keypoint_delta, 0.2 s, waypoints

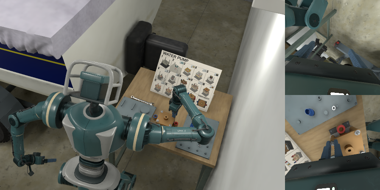R 276 1357 1139, 0 100 0, -56 0 -83, 12. L -521 1726 1025, 61 64 46, -79 46 41, 110. Base. Camera 2283, 4 72 69, 100 -6 0

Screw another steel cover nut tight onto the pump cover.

R500500499504500509493500492 L500500500 B500500500
